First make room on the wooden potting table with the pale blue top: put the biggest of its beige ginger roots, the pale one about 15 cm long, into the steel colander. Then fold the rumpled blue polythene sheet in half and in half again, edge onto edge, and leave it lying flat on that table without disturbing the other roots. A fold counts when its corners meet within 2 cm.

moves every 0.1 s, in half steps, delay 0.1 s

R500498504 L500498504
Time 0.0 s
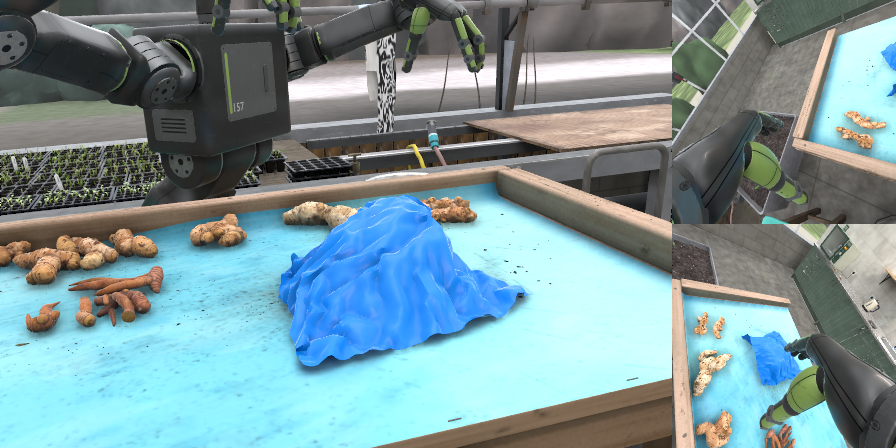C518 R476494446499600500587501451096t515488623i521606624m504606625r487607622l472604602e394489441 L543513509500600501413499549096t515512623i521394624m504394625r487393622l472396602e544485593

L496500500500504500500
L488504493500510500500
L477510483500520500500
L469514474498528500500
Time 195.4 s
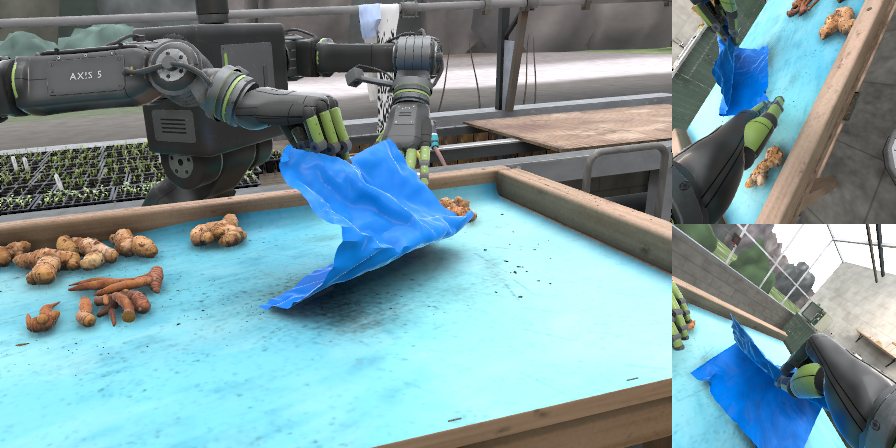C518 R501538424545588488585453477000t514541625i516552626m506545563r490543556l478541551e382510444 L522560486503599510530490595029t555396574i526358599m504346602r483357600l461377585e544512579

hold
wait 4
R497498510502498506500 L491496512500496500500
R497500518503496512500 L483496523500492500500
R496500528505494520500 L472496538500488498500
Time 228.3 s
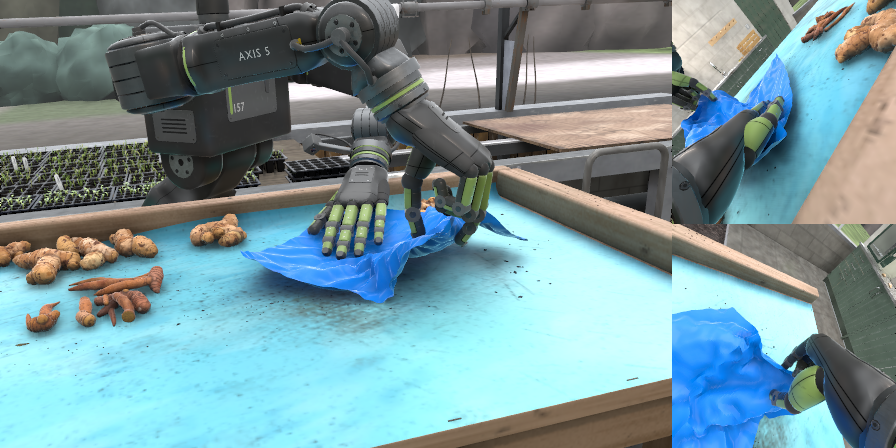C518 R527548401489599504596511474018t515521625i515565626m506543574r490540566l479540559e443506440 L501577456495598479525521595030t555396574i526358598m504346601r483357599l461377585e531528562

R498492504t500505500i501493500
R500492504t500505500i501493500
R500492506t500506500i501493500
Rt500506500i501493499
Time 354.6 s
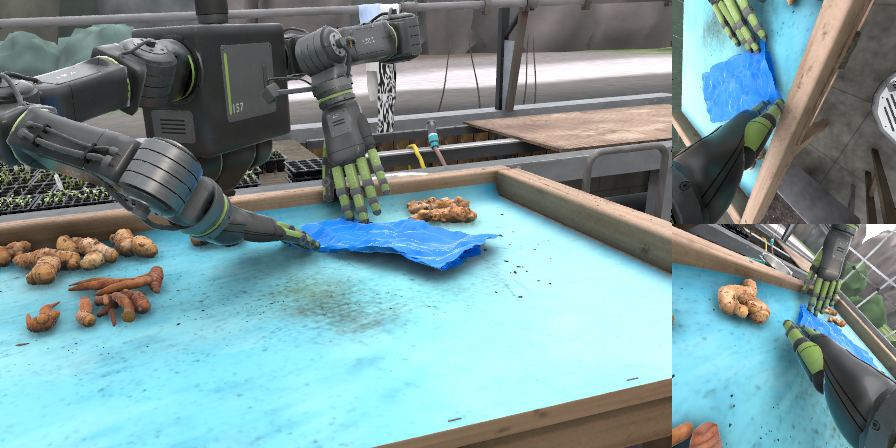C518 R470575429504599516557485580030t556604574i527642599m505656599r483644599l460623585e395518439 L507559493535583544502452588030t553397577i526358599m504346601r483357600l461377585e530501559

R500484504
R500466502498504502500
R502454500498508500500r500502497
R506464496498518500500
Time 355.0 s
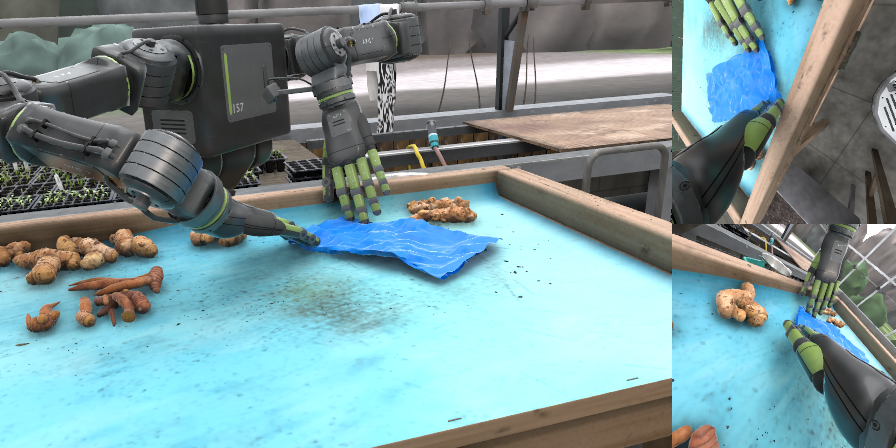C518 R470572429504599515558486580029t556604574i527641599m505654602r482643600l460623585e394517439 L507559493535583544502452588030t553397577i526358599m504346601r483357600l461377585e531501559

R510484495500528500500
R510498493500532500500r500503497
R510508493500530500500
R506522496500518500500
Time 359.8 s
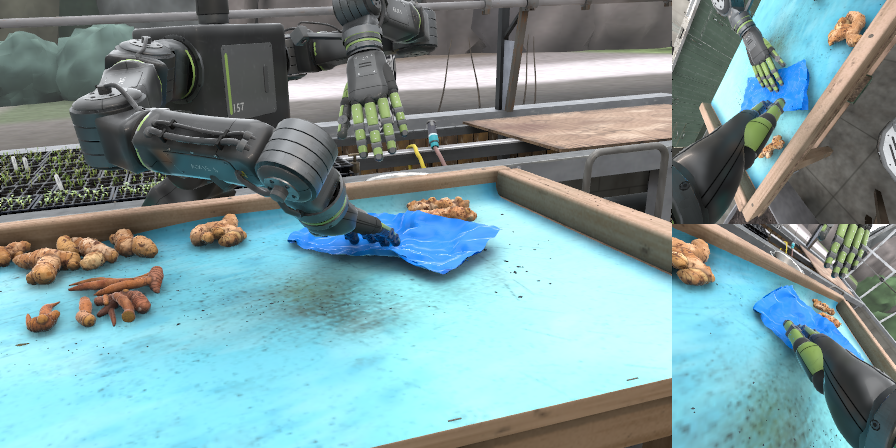C518 R498573424500600509540492591029t556604574i527642599m505655600r482643599l460623585e430522437 L512541496515596524503476597030t554398577i526358599m504346602r483357600l461377585e541499575

hold
hold
hold
hold
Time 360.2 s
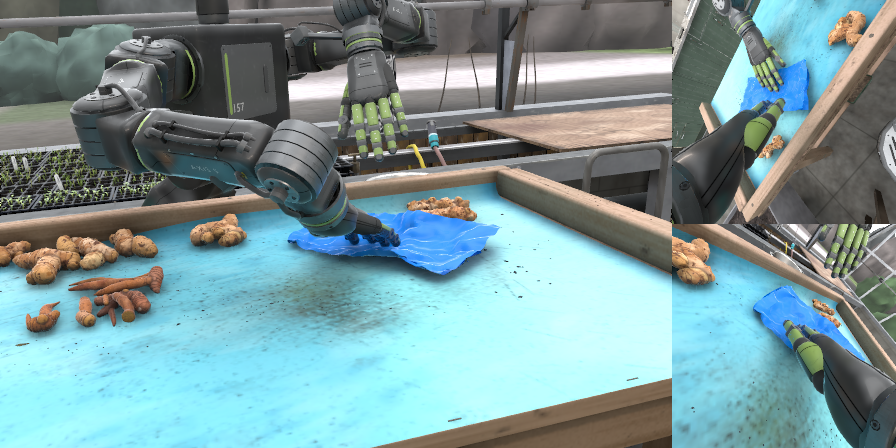C518 R498573424500600509540492591029t556604574i527642599m505655600r482643599l460623585e430522437 L512541496515596524502476597030t554398577i526358599m504346602r483357600l461377585e541499575

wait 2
R490500495498504502500
R479500487498512504500
R463500476498522502500
R452500467498530502500
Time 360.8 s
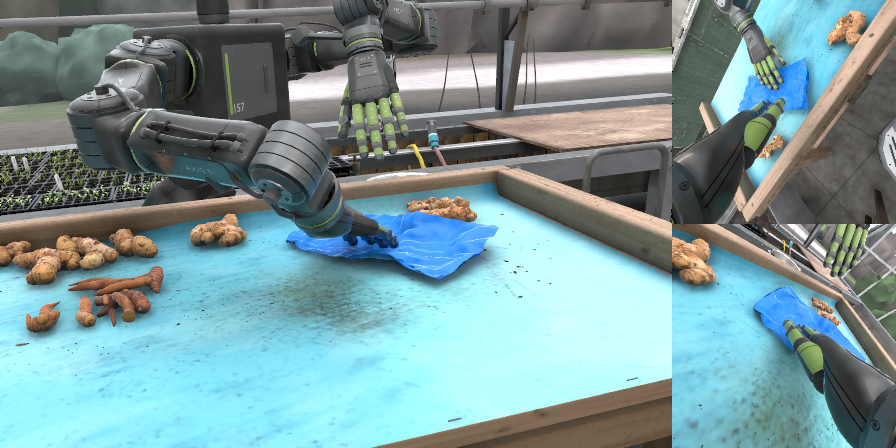C518 R496573422500600509543492590029t556604574i527642599m505655600r482644598l460623585e428522437 L512541496515596524502476597030t554398577i526358599m504346602r483357600l461377585e541499576

R450498467498534502500
R454498473498536502500
R459498482498538502500
R463498488498538502500
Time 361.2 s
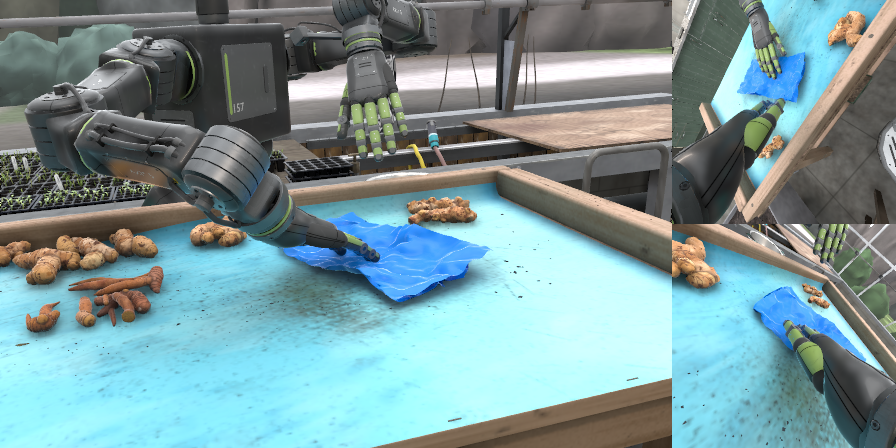C518 R487573415502600509563492577029t556604574i527642599m505655600r482644598l460623585e415522436 L512541496515596524503475597030t554398577i526358599m504346602r483357600l461377585e541499575

R470498496498536502500
R476500507498536502500
R483500515498536500500
R487498521498536500500
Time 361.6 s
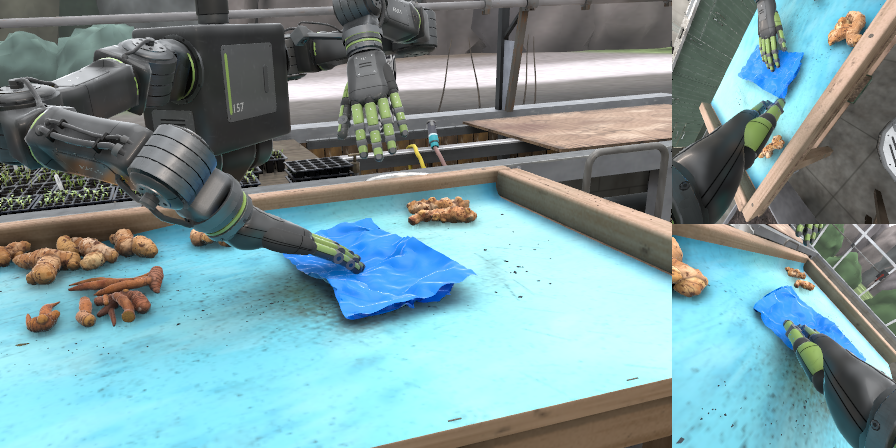C518 R481573414504600508581493558029t556604574i527642599m505655600r482644598l460623585e401519438 L512541496515596524503476597030t554398577i526358599m504346602r483357600l461377585e541499576

R492498528500536502500
R496498530500536502500
R500500532500536500500
R502500534498536500500
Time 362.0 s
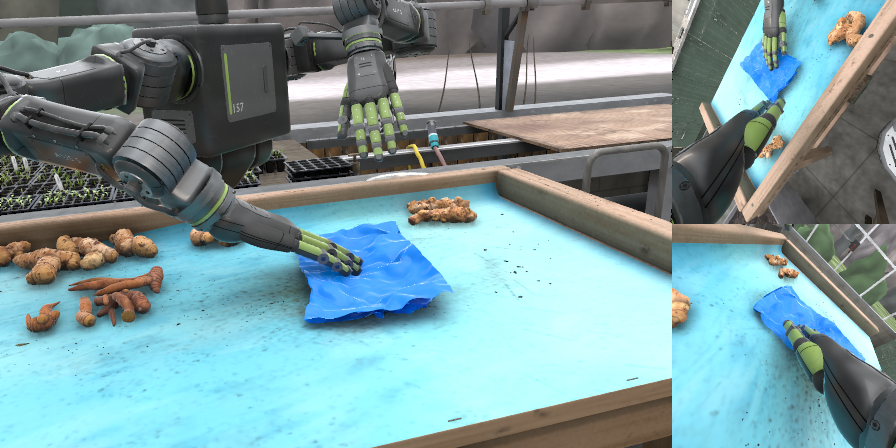C518 R479573419505600506594493534029t556604574i527642599m505655600r482643599l460623585e390515440 L512541496515596524503475597030t554398577i526358599m504346602r483357600l461377585e541499576

R504498534498536502500
R508498533500536502500
R510498533502536500500
R510498531500534500500
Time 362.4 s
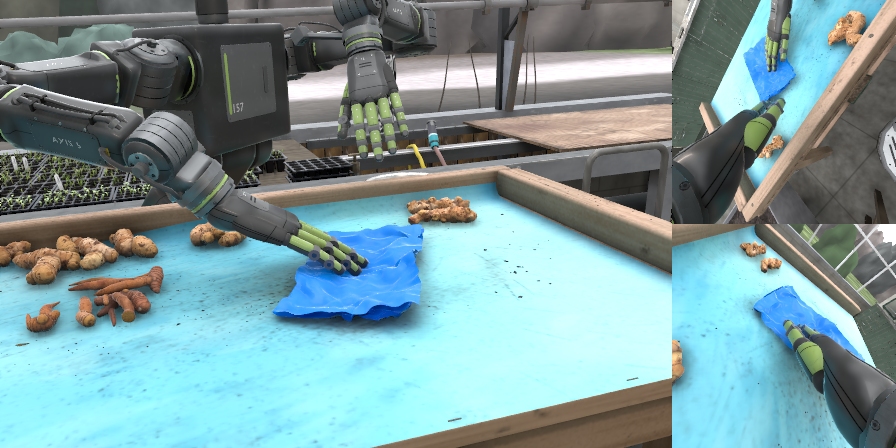C518 R480574425507600504599493507029t556604574i527642599m505655600r482643599l460623585e383511443 L512541496515596524502475597030t554398577i526358599m504346602r483357600l461377585e541499576

R509498525500526500500
R507498516500518500500
R503498510500510500500
hold
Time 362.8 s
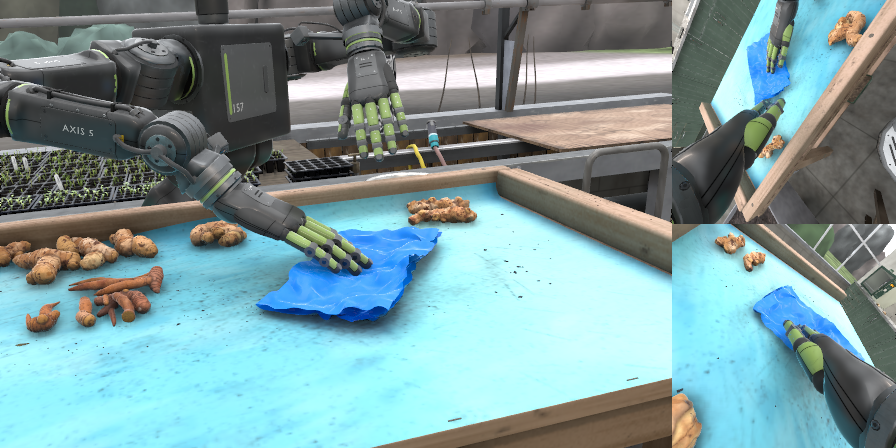C518 R481574430508600503599493488029t556604574i527641599m505655601r482643599l460623585e381510444 L512541496515596524502475597030t554398577i526358599m504346602r483357600l461377585e541499576

hold
R500498502
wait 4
R500500502 L504502494
R500502502 L509506481498500502500
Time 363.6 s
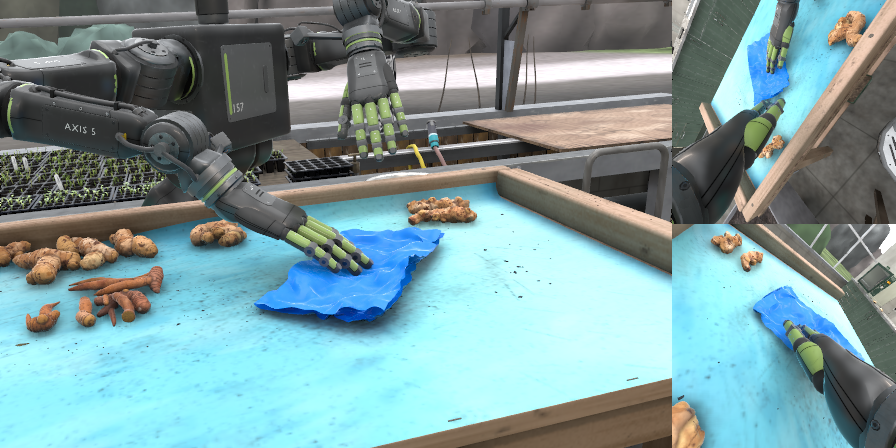C518 R482574430508600503599492486029t556604574i527641599m505654601r482643599l460623585e381510444 L512541496515596524503476597030t554398577i526358599m504346602r483357600l461377585e541499576

L514514461
L521518445498502502500
L526524433496502502500
L526526429e471504456
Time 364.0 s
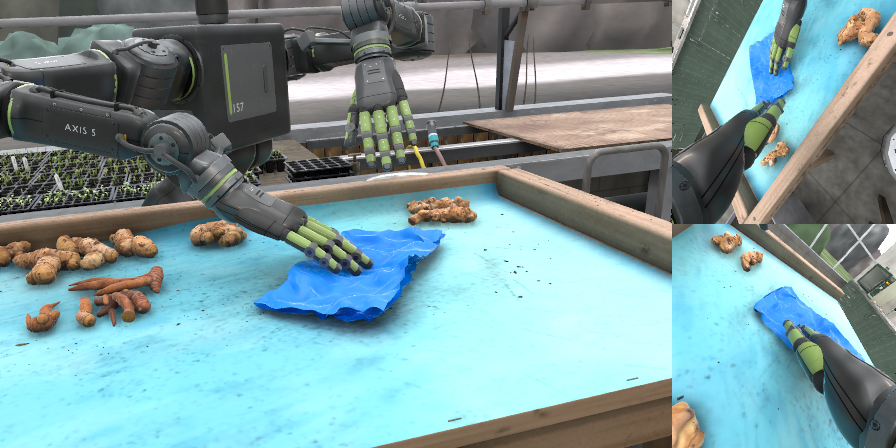C518 R482574430509600503599492486029t556604574i527642599m505655600r482643599l460623585e381510444 L515544488514596523503476597030t554398577i526358599m504346602r483357600l461377585e539502571

L528530438494502502500e472498458
L529532446e476510469
L529538452494502502500e476526467
L527540455494502502500e476528471
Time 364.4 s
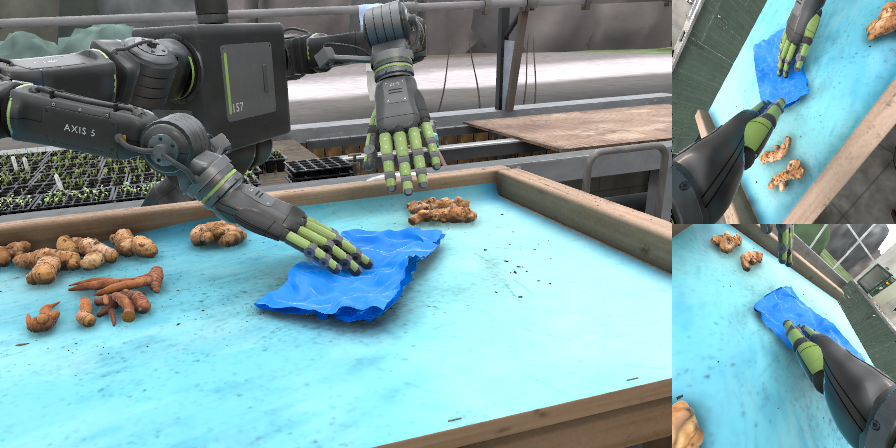C518 R482574430509600503599492486029t556604574i527642599m505655600r482643599l460623585e381510444 L522551474512597520505479598030t554398577i526358599m504346602r483357600l461377585e534503562

L522538465e477528475
L516538475496500500500e481528477
L509536488e489524487
L504534500e498518500
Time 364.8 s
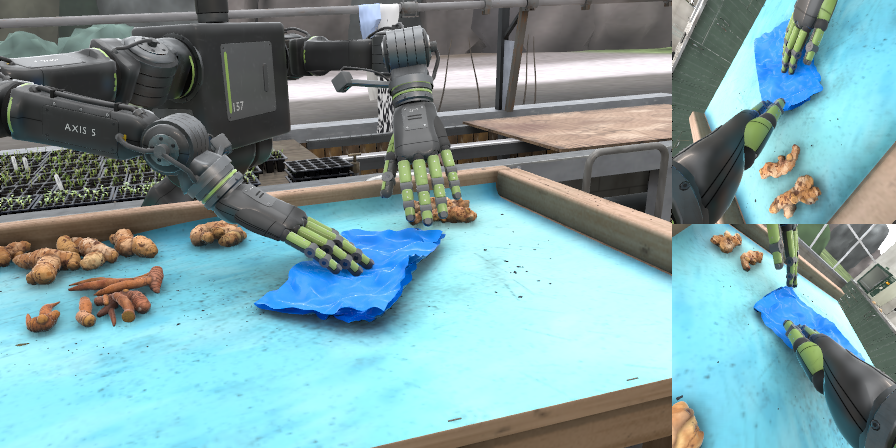C518 R482574430509600503599492486029t556604574i527642599m505655600r482643599l460623585e381510444 L527560465511598518506482598030t554398577i526358599m504346602r483357600l461377585e529509556

L504526506
L503520510
L505510512
L507504516
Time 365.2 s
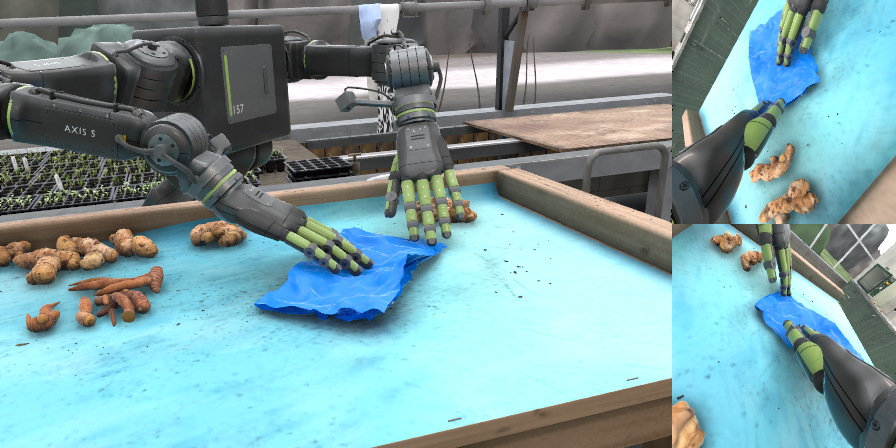C518 R482574430509600503599492486029t556604574i527642599m505655600r482643599l460623585e381510444 L528566466512598517506482598031t554398577i526358599m504346602r483357600l461377585e530513557

L507502516
L507502512
hold
L502498504
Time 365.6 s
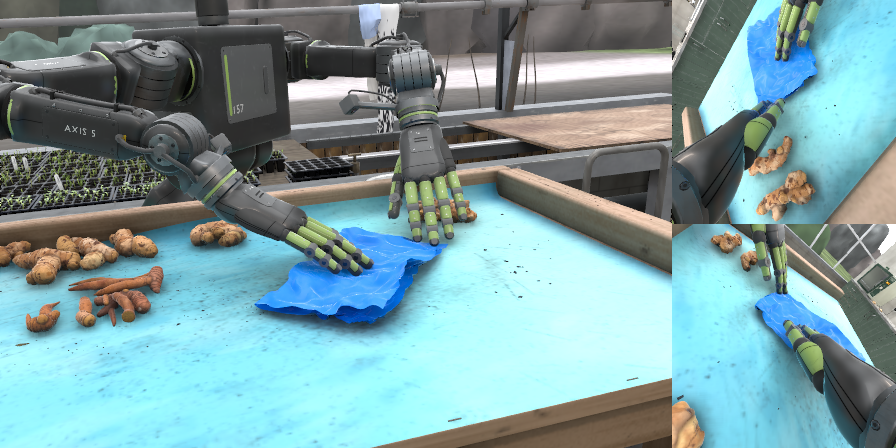C518 R482574430508600503599492486029t556604574i527642599m505655600r482643599l460623585e381510444 L529567468511598517506483598031t554398577i526358599m505345600r483357600l461377585e532513560

L500490504
L500480504
L496468502
L492462500
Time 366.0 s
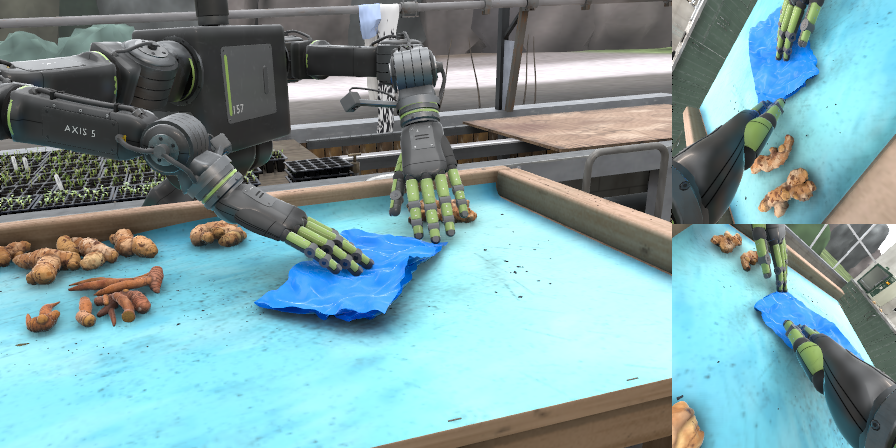C518 R482574430508600503599492486029t556604574i527642599m505655600r482643599l460623585e381510444 L529565468512598517506482598031t554398577i526358599m504346602r483357600l461377585e532513560

L484456497
L480454493
L482462495
L488472497
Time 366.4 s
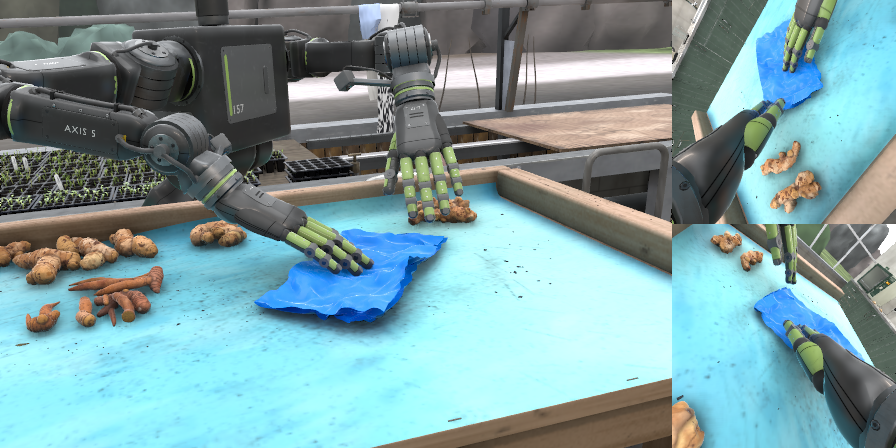C518 R482574430509600503599492486029t556604574i527642599m505655600r482643599l460623585e381510444 L527557467512598517506482598030t554398577i526358599m504346602r483357600l461377585e531508558

hold
L498494502
hold
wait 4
R500488504
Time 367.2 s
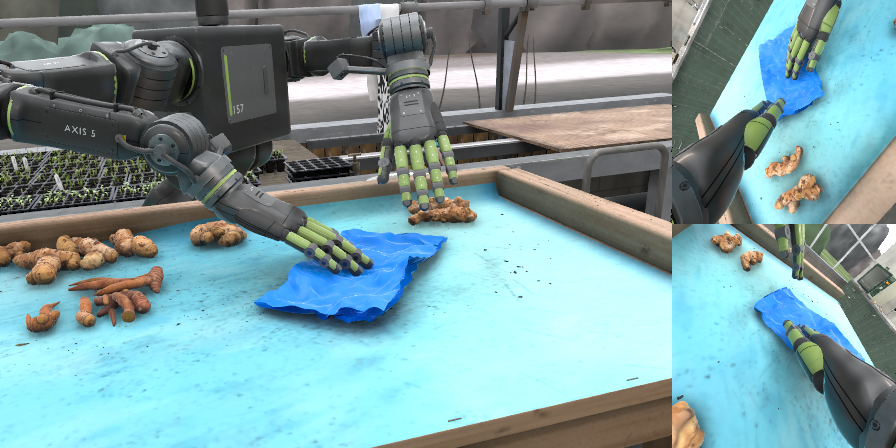C518 R482574430509600503599492486029t556604574i527642599m505655600r482643599l460623585e381510444 L525554466512598517506482598030t554398577i526358599m504346602r483357600l461377585e530507557

R500476504
R500456502
R498444498
R495444480496498500500
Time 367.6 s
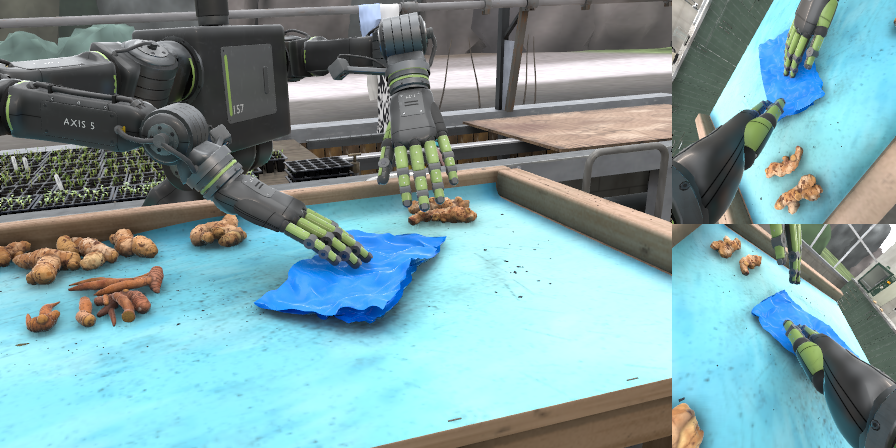C518 R482570430508600503599493486029t556604574i527641599m505654602r482643600l460623585e380510445 L525554466512598517506482598030t554398577i526358599m504346602r483357600l461377585e530507557

R493456455492494500500
R488470431490490499500
R485480417488486499500 L498500500
R483482411486486499500 L490502497496500502500
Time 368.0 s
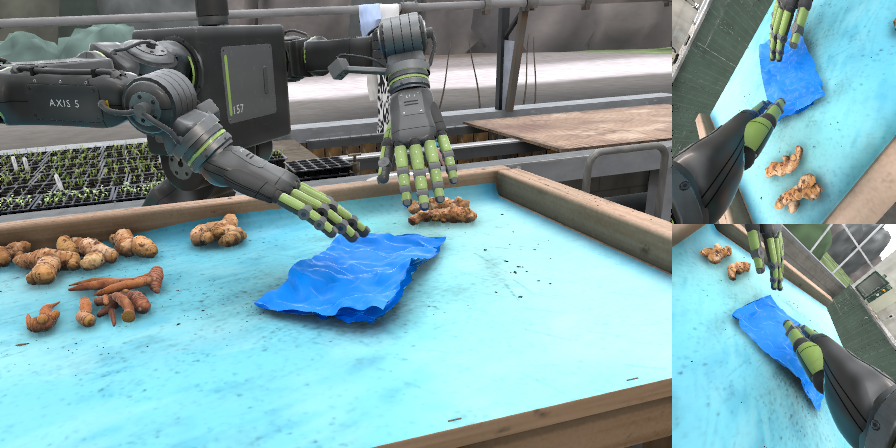C518 R480561421508600499599492491029t556604574i527641599m505654602r482643600l460623585e380509445 L525553467512598517506482598030t554398577i526358599m504346602r483357600l461377585e530506557

R483484409484486499500 L478504493492498504500
R483484409484486499500 L463510486486494503500
R483486411484486499500e533508482 L449516479482494505500
R483494417484486497500e535508484 L441520474480494507500
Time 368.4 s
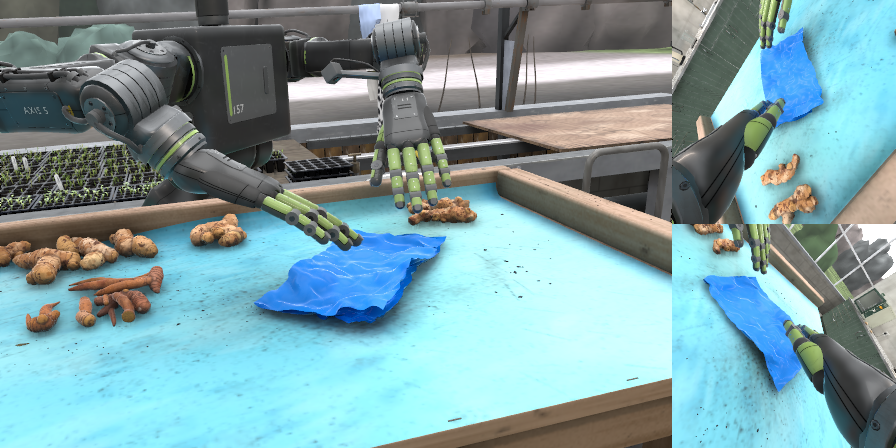C518 R478558400510599489599490502029t556604574i527641599m505654602r482643600l460623585e385512442 L521555464510599512504488599030t554398577i526358599m504346602r483357600l461377585e530508558

R483506423482484497500e533510486 L440520472480492507500
R480518429482482497500e535514488 L442524473480492507500
R478518431480482497500 L446524473480494505500
R480522435480484497500 L454532473482494503500
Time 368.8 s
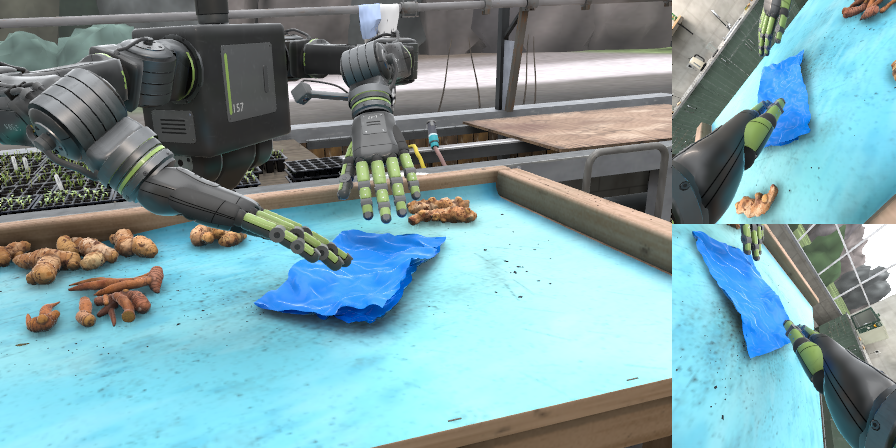C518 R475559382515597479598488516029t556604574i527641599m505654602r482643600l460623585e392514440 L508560456505600497498503600030t554398577i526358599m504346602r483357600l461377585e529513556

R481526443484486497500 L460536472484494503500
R486530459488490497500 L467538474484494503500
R491532477492494500500 L471538480486496501500
R496530492 L483538489e479544491
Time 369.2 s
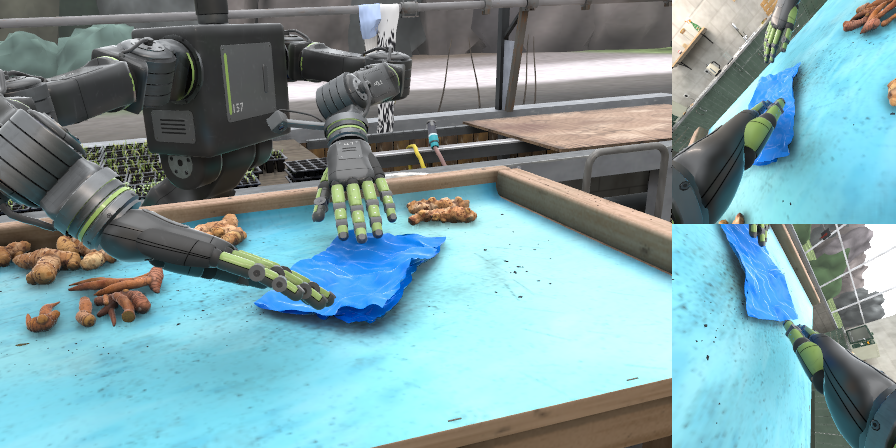C518 R472565369521593471595487527029t556604574i527641599m505654602r482643600l460623585e401518437 L500568449503599485494515599030t554398577i526358599m504346602r483357600l461377585e525520553

R498522500 L492536498496498500500
R500510504 L498530502
L500520504
L500510504
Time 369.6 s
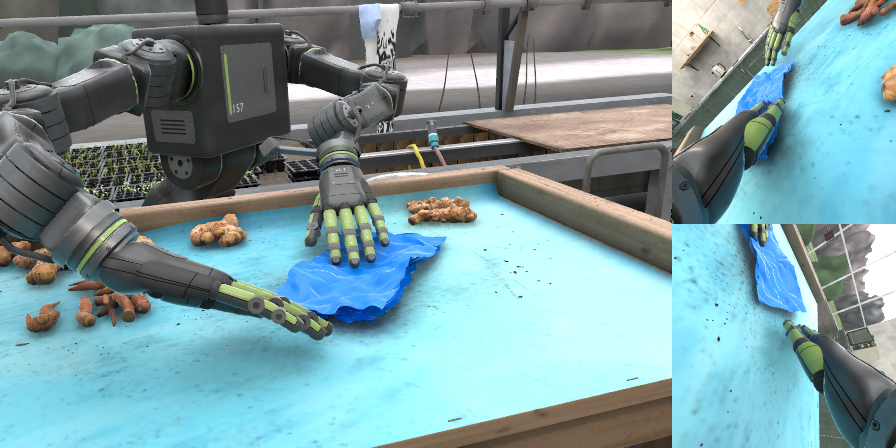C518 R471570367521593470595488528029t556604574i527641599m505654602r482643600l460623585e403520437 L497576447503598481492519598030t554398577i526358599m504346602r483357600l461377585e522527552

hold
hold
hold
hold
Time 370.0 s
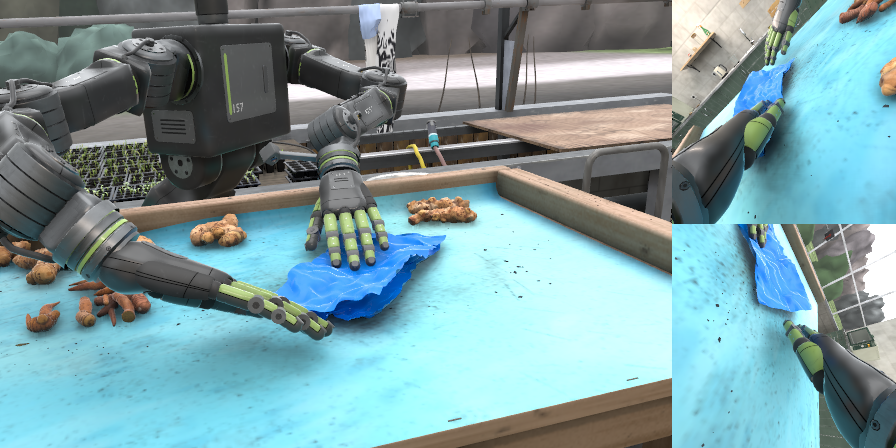C518 R471570367521593469595488528029t556604574i527641599m505654602r482643600l460623585e403520437 L497577447503598480492520598031t554398577i526357598m504345601r483356599l461377585e522528552

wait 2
L500502504504500500500
hold
R496496506
R487496511504502500500
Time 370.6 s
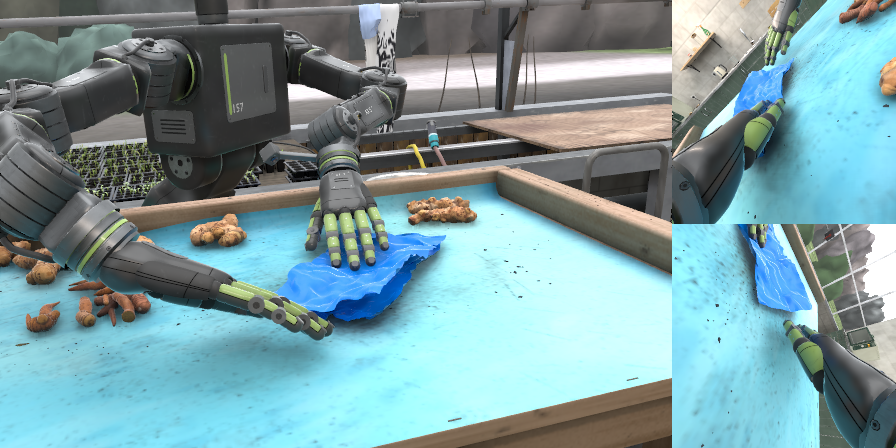C518 R471570367521593469595488528029t556604574i527641599m505654602r482643600l460623585e403520437 L497577447503598480492520598031t554398577i526357598m504345601r483356599l461377585e522528552

R475492521510506503500
R460488534516510503500
R445484541520514505500
R439484544522516505500
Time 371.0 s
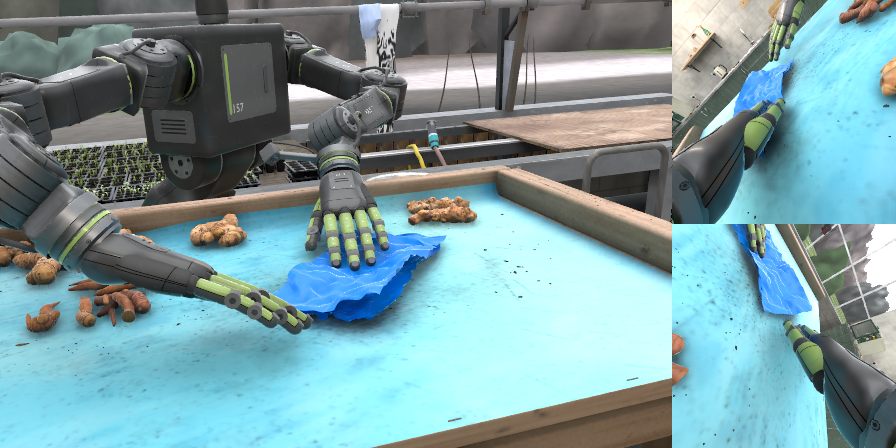C518 R464569372517596476597488522029t556604574i527641599m505654602r482643600l460623585e396518439 L497577447503598480492520598031t554398577i526357598m504345601r483356599l461377585e522528552

R443486549522514505500
R451490555518512505500
R458492560516512507500
R464496562514512507500
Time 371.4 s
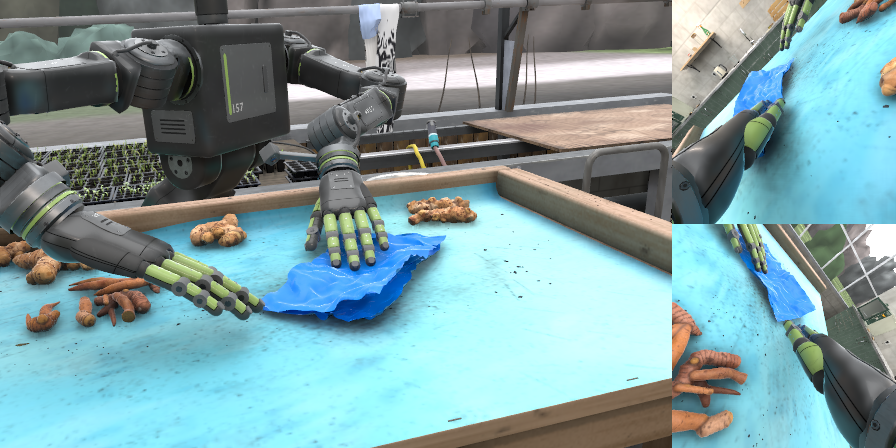C518 R452567383511599489599490510029t556604574i527641599m505654602r482643600l460623585e383511443 L497577447503598480492520598032t554398577i526357598m504345601r483356599l461377585e522528552

R468498562514512505500
R468498562512510505500
R476502561510508505500
R495508556506508502500e473486522
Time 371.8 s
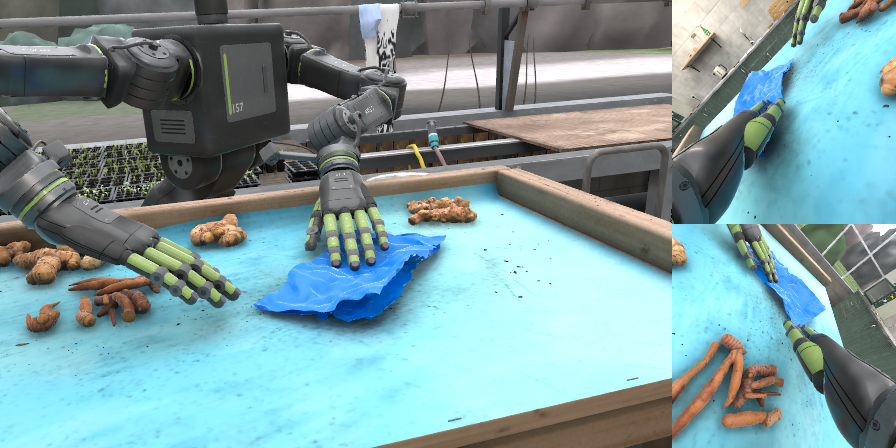C518 R444567396506600497600494501029t556604574i527641599m505654602r482643600l460623585e372502450 L497577447503598480492520598032t554398577i526357598m504345601r483356599l461377585e522528552

R511512551502506500500e481490517
R515512549500506500500
R517514545
R526514530500504498500
